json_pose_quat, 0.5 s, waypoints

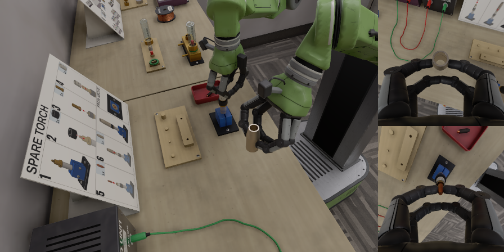R 529 -5 145, 0 0 -100, -95 -32 0, 5, tips 19 -11 130, 18 10 131, -18 6 129, -18 -6 129. L 596 205 195, 56 1 -83, 2 -100 -1, 20, tips 18 17 131, 18 -20 131, -18 -5 131, -18 5 131. Base. Camera 828 455 640, -22 -62 -75, -88 46 -12
{"right": {"position": [0.529, -0.005, 0.145], "rotation": [0.001, 0.812, -0.584, -0.001], "gripper": 0.005, "thumb": [0.019, -0.011, 0.130], "index": [0.018, 0.010, 0.131], "middle": [-0.018, 0.006, 0.129], "ring": [-0.018, -0.006, 0.129]}, "left": {"position": [0.596, 0.205, 0.195], "rotation": [0.005, -0.957, -0.008, -0.291], "gripper": 0.020, "thumb": [0.018, 0.017, 0.131], "index": [0.018, -0.020, 0.131], "middle": [-0.018, -0.005, 0.131], "ring": [-0.018, 0.005, 0.131]}, "base": [0.000, 0.000, 0.000]}

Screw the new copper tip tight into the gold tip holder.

{"right": {"position": [0.549, -0.010, 0.145], "rotation": [-0.001, 0.353, -0.936, 0.003], "gripper": 0.000, "thumb": [0.019, -0.003, 0.126], "index": [0.018, -0.003, 0.123], "middle": [-0.018, -0.004, 0.123], "ring": [-0.018, 0.004, 0.124]}, "left": {"gripper": 0.005, "thumb": [0.019, 0.009, 0.126], "index": [0.020, -0.008, 0.126], "middle": [-0.018, 0.007, 0.124], "ring": [-0.018, -0.007, 0.124]}}
